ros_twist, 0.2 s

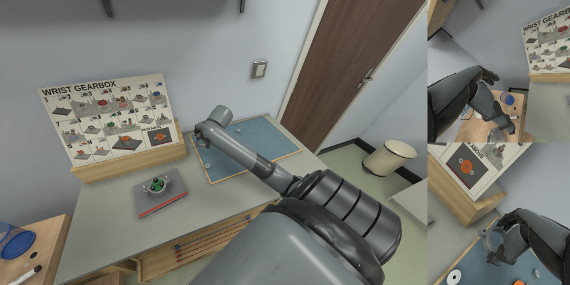R 541 -326 110, 3 -2 -100, 100 -8 3, 64, tips 17 8 124, 27 87 125, 6 89 125, -14 43 57. L 480 218 432, 0 0 -100, -92 -40 0, 96, tips 17 13 122, 29 -106 123, 6 -107 125, -18 -107 121. Base. Head -38 45. Camera 114 -51 603, 55 -44 -71, -62 -78 0

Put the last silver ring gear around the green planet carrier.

right_twist: {linear: {x: -0.016, y: 0.220, z: 0.025}, angular: {x: -0.01, y: -0.01, z: -0.17}}
right_gripper: {position: 0.049}
right_thumb: {thumb_x: 0.000, thumb_y: 0.000, thumb_z: 0.000}
right_index: {index_x: 0.000, index_y: 0.000, index_z: 0.000}
right_middle: {middle_x: 0.000, middle_y: 0.000, middle_z: 0.000}
right_ring: {ring_x: 0.000, ring_y: 0.000, ring_z: 0.000}
left_twist: {linear: {x: 0.000, y: 0.000, z: 0.000}, angular: {x: 0.00, y: 0.00, z: 0.00}}
left_gripper: {position: 0.096}
left_thumb: {thumb_x: 0.000, thumb_y: 0.000, thumb_z: 0.000}
left_index: {index_x: 0.000, index_y: 0.000, index_z: 0.000}
left_middle: {middle_x: 0.000, middle_y: 0.000, middle_z: 0.000}
left_ring: {ring_x: 0.000, ring_y: 0.000, ring_z: 0.000}
cmd_vel: {linear: {x: 0.000, y: 0.000}, angular: {z: 0.00}}
head: {pan: 0.00, tilt: 0.00}
